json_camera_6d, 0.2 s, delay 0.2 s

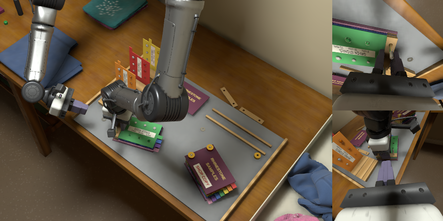R -279 -5 1523, 92 33 23, -15 80 -58, 0. L -162 47 1588, 0 58 81, -95 -26 19, 19. Base. Camera 2185, 0 -58 -81
{"right": {"position": [-0.279, -0.005, 1.523], "rotation": [0.371, -0.496, -0.785, -0.146, 0.804, -0.577], "gripper": 0.000}, "left": {"position": [-0.162, 0.047, 1.588], "rotation": [-0.318, 0.772, -0.550, -0.948, -0.257, 0.188], "gripper": 0.019}, "base": [0.000, 0.000, 0.000]}

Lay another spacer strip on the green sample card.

{"right": {"position": [-0.279, -0.005, 1.523], "rotation": [0.370, -0.495, -0.786, -0.145, 0.805, -0.576], "gripper": 0.000}, "left": {"position": [-0.162, 0.047, 1.587], "rotation": [-0.318, 0.772, -0.550, -0.948, -0.256, 0.188], "gripper": 0.034}, "base": [0.000, 0.000, 0.000]}
